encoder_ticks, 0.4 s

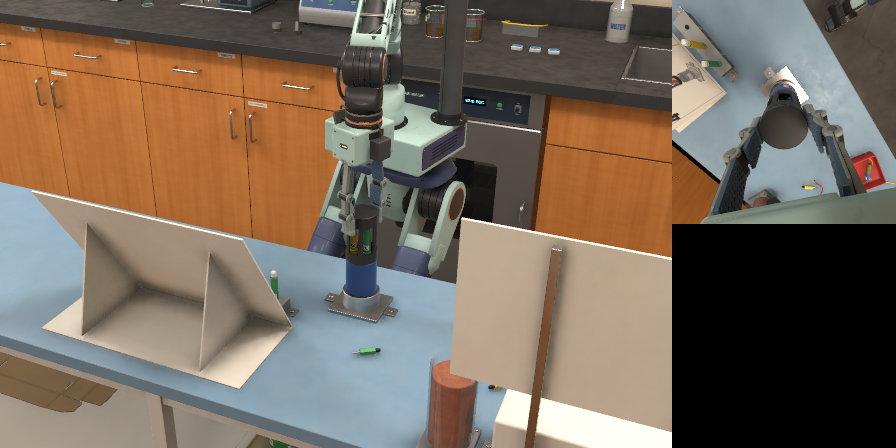R joints -41 32 -13 86 8 63 125, 493 285 992, 0 0 -100, -99 16 0, 56. Torso joints 338. Camera 1574 1042 1691, -70 -53 -48, -60 80 -1
1581,2411,1896,3025,2135,2764,3474,56,338

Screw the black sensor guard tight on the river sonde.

1573,2413,1883,3027,2143,2761,3527,48,337
